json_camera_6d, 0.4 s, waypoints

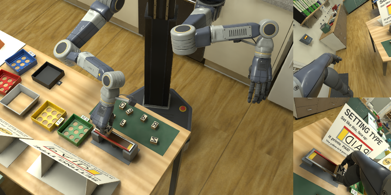R -162 128 1502, 5 50 86, -54 74 -40, 14, tips 15 26 124, 16 65 125, 7 45 63, -10 43 56, -22 42 51. L 402 -37 1405, -1 59 81, 13 -80 58, 96, tips 15 12 123, 21 -106 124, 4 -106 125, -13 -107 122, -28 -104 102. Base. Camera 1408, 1 -59 -81
{"right": {"position": [-0.162, 0.128, 1.502], "rotation": [0.843, 0.440, -0.309, -0.535, 0.744, -0.399], "gripper": 0.014, "thumb": [0.015, 0.026, 0.124], "index": [0.016, 0.065, 0.125], "middle": [0.007, 0.045, 0.063], "ring": [-0.010, 0.043, 0.056], "little": [-0.022, 0.042, 0.051]}, "left": {"position": [0.402, -0.037, 1.405], "rotation": [-0.991, -0.110, 0.070, 0.130, -0.801, 0.584], "gripper": 0.096, "thumb": [0.015, 0.012, 0.123], "index": [0.021, -0.106, 0.124], "middle": [0.004, -0.106, 0.125], "ring": [-0.013, -0.107, 0.122], "little": [-0.028, -0.104, 0.102]}, "base": [0.000, 0.000, 0.000]}

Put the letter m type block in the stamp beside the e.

{"right": {"position": [-0.161, 0.130, 1.503], "rotation": [0.843, 0.441, -0.308, -0.536, 0.744, -0.400], "gripper": 0.000, "thumb": [0.016, 0.040, 0.120], "index": [0.017, 0.052, 0.121], "middle": [0.007, 0.045, 0.063], "ring": [-0.010, 0.043, 0.056], "little": [-0.022, 0.042, 0.051]}, "left": {"position": [0.402, -0.037, 1.405], "rotation": [-0.991, -0.111, 0.070, 0.130, -0.801, 0.584], "gripper": 0.096, "thumb": [0.015, 0.012, 0.123], "index": [0.021, -0.106, 0.124], "middle": [0.004, -0.106, 0.125], "ring": [-0.013, -0.107, 0.122], "little": [-0.028, -0.104, 0.102]}, "base": [0.000, 0.000, 0.000]}
